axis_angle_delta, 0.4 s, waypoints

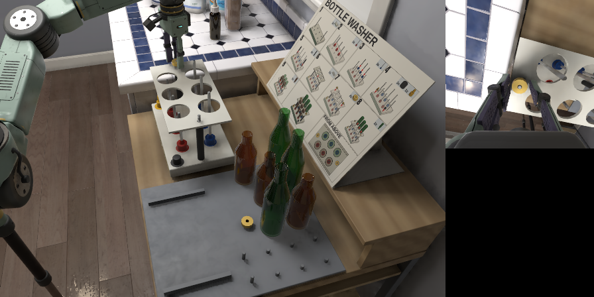R 662 410 999, 0 0 -100, 26 -97 0, 38. Base. Camera 527 -566 1582, 20 68 -70, 96 -27 1

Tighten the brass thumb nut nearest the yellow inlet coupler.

position: 0.0 0.0 0.0; rotation: 0.00 0.00 1.00 50.1
base: 0.0 0.0 0.0
